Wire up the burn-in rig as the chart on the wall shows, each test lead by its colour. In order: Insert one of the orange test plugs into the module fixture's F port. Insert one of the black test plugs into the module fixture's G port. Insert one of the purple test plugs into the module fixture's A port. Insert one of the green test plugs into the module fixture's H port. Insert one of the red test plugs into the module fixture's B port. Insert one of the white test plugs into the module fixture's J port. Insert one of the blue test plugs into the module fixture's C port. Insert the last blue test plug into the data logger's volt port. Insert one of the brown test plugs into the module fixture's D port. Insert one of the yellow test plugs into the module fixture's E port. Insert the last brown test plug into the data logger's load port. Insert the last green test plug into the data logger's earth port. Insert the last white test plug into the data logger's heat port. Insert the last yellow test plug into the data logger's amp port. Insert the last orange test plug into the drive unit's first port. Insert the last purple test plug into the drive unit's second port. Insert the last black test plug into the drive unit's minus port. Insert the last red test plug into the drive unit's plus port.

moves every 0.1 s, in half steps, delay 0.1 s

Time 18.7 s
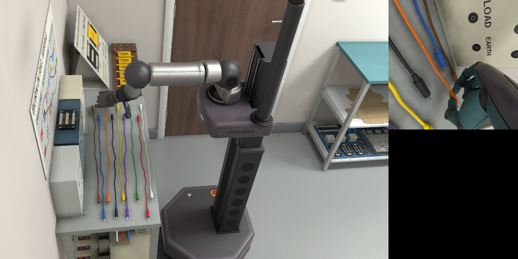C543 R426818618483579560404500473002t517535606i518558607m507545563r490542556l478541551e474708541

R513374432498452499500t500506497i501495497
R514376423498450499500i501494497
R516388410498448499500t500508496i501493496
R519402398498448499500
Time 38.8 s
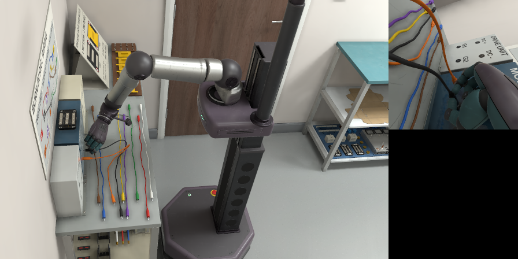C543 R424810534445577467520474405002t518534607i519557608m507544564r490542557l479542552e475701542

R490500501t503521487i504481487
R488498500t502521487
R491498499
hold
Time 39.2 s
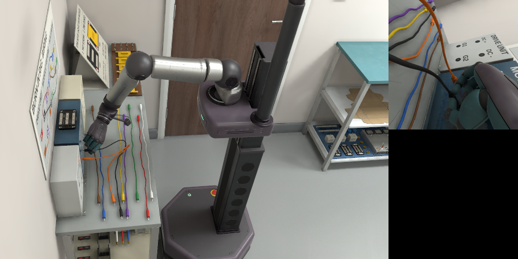C543 R423810534445577467520474406002t518534607i519556607m507545563r490543556l478542551e475702542

R493498500
hold
hold
R499498502t501512494i502490494
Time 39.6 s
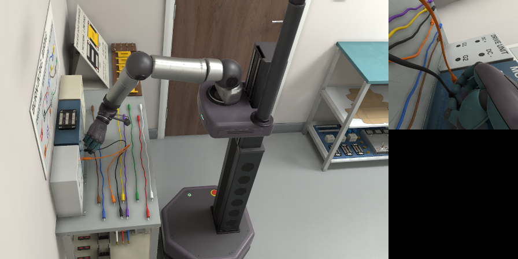C543 R423810534446577467520474405002t518534607i519556607m507545563r490543556l478542551e475702542

R503500502t499500500i500499500
Rt500498500i500502500
R505500503501500503500t500496500i500504500
R511500502497504515500e499506497
R517500504494508527500t500499500e498510499
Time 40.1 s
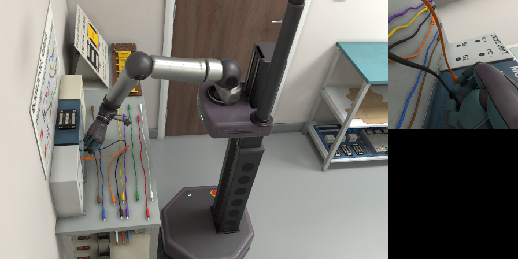C543 R423810534445577468520474405007t518531607i519559607m507545563r490543556l478542551e475702542

R521500504492514538500t500501500i499502500m500499505r500498503l500498504
R521500504490516544500m500498507r500499503l500499503
R521502504491516547500m500498507r500498506l501498506
R521504504492514545500m500500506r500499504
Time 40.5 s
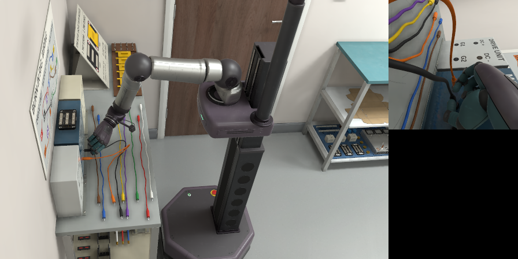C543 R425809534429563469519474405007t518531607i518562608m507544568r490542559l478540554e474703542

R515502503495510533500m500500504l500500503
R509500504497506519500r500500502l500500502
Rm500500502r500500502l500500502
Rr500500502
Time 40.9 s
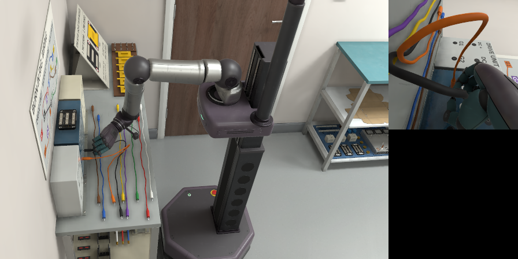C543 R427809535418549471518474405006t518531607i518562608m507543573r490541563l478539558e473707544

Rr500500502
hold
R502500501t500505499i501495500
hold
Rt500504500
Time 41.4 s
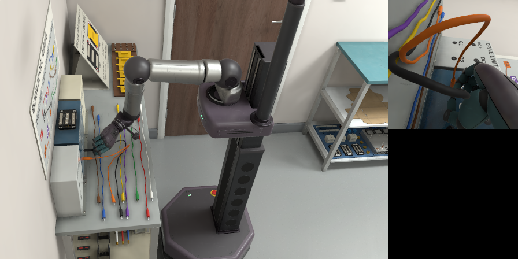C543 R427809535417548471518474405003t518534606i518559608m507543574r490541566l479539560e473708544

Ri500498500
Rt500501500
Rt500498499
Rt500504497i501494497m500500498r500500499l500500499
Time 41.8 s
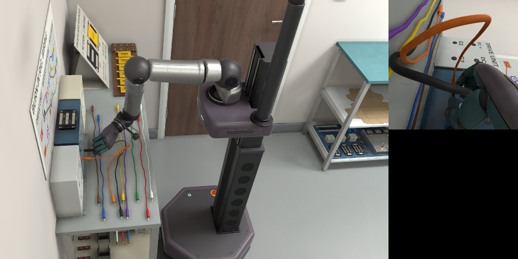C543 R427809535417548471518474405000t518537607i519557608m507543574r490541566l479539560e473708544

Rt500501499i500498499m499500500r500499500l501500500
Rt501505498i501496498m500500498r500500498l500500498
R496498499t501506497i501495497m500500497r500500497l501500497
R489498498t501506498
R485498497t500505498i500495498m500500497r500500497l501501497
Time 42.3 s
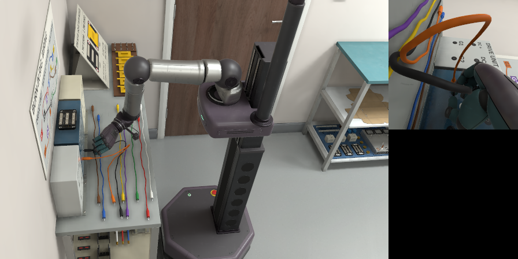C543 R427809535417548471518474405000t518537605i519555607m506543572r490540564l479539558e473708544

R479496498m500500497r500500497
R476496496i501496498m500500497l500500498
R475496498t500505498i501496498m500500497r500500497l500500498
R476498496m500500497l500500498
